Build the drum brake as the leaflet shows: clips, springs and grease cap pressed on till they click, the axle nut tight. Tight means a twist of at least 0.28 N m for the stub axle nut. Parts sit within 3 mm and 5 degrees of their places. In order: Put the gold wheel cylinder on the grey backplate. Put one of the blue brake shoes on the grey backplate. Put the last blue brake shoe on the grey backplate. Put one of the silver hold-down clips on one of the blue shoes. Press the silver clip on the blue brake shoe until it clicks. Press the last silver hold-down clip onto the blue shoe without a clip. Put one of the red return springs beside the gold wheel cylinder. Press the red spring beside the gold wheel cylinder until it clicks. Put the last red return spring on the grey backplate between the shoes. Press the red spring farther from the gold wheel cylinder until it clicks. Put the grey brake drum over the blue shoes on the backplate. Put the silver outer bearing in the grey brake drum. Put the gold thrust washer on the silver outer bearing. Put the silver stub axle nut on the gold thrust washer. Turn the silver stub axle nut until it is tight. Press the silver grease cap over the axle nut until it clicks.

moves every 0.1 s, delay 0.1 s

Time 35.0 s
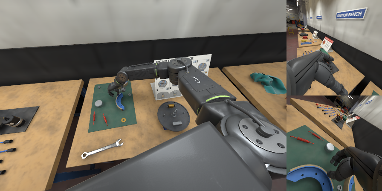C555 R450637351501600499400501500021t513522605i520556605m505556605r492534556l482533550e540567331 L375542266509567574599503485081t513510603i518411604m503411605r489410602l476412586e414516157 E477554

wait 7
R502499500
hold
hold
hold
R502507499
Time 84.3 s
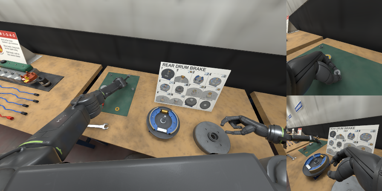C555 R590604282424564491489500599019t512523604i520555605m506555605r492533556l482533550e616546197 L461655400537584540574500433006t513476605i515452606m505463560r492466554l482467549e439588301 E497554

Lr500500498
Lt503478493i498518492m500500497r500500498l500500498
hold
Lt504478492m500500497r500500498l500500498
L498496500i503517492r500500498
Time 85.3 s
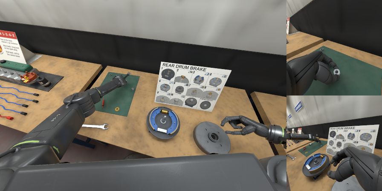C555 R590604282424564491489500599019t512523604i520555605m506555605r492533556l482533550e615546197 L461649399537584540574500432005t510474605i515451606m505462553r492466548l482466544e432586301 E497554

L521443463500508500500t503484495i502514495e454481492
L524441458500509500500t500482495i503516494l500499499e459479493
L527442455500511500500t499482494i503518493r500499499e465479493
L529448450499513499500t499480493i504520491e470481493
L532458445499518499500r500499499e473485491
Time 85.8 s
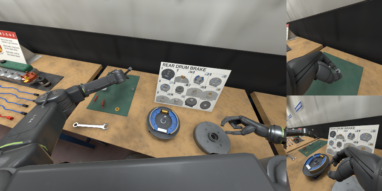C555 R590604282424564491489500599019t512523604i520555605m506555605r492533556l482533550e616546197 L469626385540584537567501425005t517474605i513451606m505462553r491465547l482465543e414578298 E497554

L535473440499523499500t499480493e476491489
L538485437499527500500i504519492e479495489
L539494434499530500500e483498489
L540497433499531499500e487499491
L540499433499531499500e491500493
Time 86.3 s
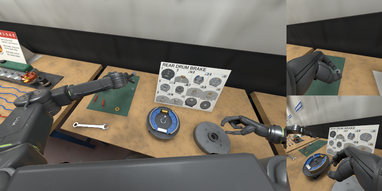C555 R590604282424564491489500599019t512523604i520555605m506555605r492533556l482533550e616546197 L484615362549584523541501409005t516474605i513451606m505462553r491464547l482465543e405575295 E497554

L541499433499531499500t498480493e495501496
L540500434500530499500e499502498
L538502438500529499500e502503500
L533506446499525499500e506504502
L527511455499520500500
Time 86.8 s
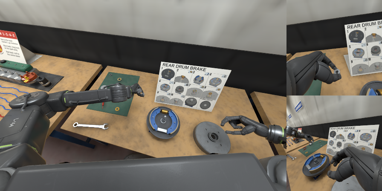C555 R590604282424564491489500599019t512523604i520555605m506555605r492533556l482533550e616546197 L500616335554584501501501400005t514474605i513451606m505462553r491464547l482465543e403575293 E497554

L521516464499514500500
L517520470500510499500t501483495i503518493
L514523475500507499500t501489497i502512496
L512525477500505500500t501490497i502511496
L512526479500505500500
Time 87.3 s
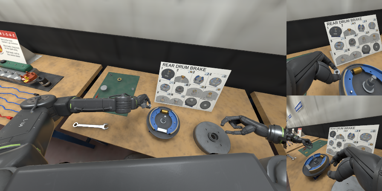C555 R590604282424564491489500599019t512523604i520555605m506555605r492533556l482533550e616546197 L509622320553584490481500402005t513474605i513451606m505462553r491464547l482465543e406581292 E497554

L511526480500505500500r500500501
L510524481500504499500l500500501e508515496
L508519485500503499500e507511497
L504512490500502500500e504506498
L501505495
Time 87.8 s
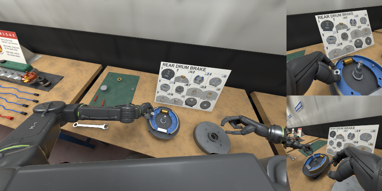C555 R590604282424564491489500599019t512523604i520555605m506555605r492533556l482533550e616546197 L514632312553584486475500403006t513475605i513451606m505462553r491464548l481465543e410588291 E497554

hold
hold
hold
L499504498500500499500
L499509496500500498500
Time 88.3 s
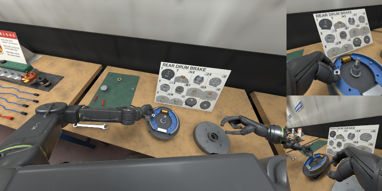C555 R590604282424564491489500599019t512523604i520555605m506555605r492533556l482533550e616546197 L515634311553584486474500403006t513475605i513451606m505462553r491464548l481465543e410589290 E497554

L499512496
L499513496501500498500
L499511497
L498510499
L499509498500500500500t502488497i502513496
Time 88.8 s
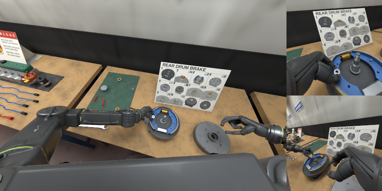C555 R590604282424564491489500599019t512523604i520555605m506555605r492533556l482533550e616546197 L515639310554583486474501403006t512475605i513450606m505462553r491464548l481465543e410592288 E497554

L499507498t502486496i502515494
L499505498t502485495i503517493r500500499l500500499
Lt501483495i503519492
Lt501482494i504520492
Lt500482494i501521491
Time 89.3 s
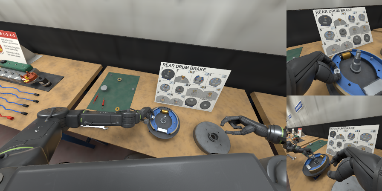C555 R590604282424564491489500599019t512523604i520555605m506555605r492533556l482533550e616546197 L515640311555583486474501403005t515473605i519450606m505462553r492464547l481465543e410593287 E497554

Lt499482494
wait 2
L499502499
L499500499
L499498499
L499497498
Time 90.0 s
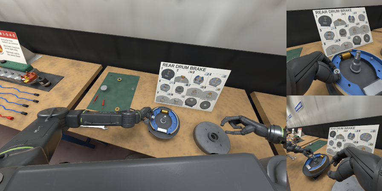C555 R590604282424564491489500599019t512523604i520555605m506555605r492533556l482533550e616546197 L515640311555583486474501403005t514474605i513450606m505462553r492464547l481465542e410593287 E497554

hold
Lt500487496i503516494r500499500
L499498499t500489497i502514495
Lt501487496i503516494
Lt502485495i504519492
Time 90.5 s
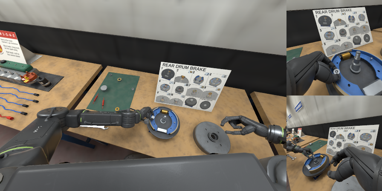C555 R590604282424564491489500599019t512523604i520555605m506555605r492533556l482533550e616546197 L515639310554583486474501403005t513474605i513450606m505462553r492464547l481465542e410592287 E497554

Lt502489497i503515494
L499504499t501491498i502513496
L499508498t501489497i502514495
L499508498t501491498i502512496
Lt500490497i502513495
